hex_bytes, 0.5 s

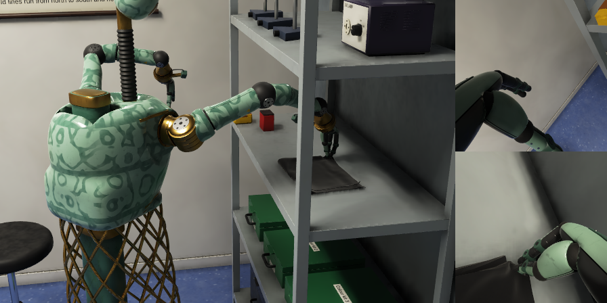R 311 641 1733, 0 100 1, 65 0 76, 0, tips 13 34 105, 18 42 105, 3 37 105. L -212 547 2022, 0 100 0, -2 0 -100, 81, tips 13 10 103, 18 -89 104, 3 -89 105. Camera 665, 0 34 94, 100 1 0

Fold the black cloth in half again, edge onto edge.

80086A7D780B8057FEC7B7B75B29278279DC8B67F295F85C7FF800800800800800000800800800800800800800800800
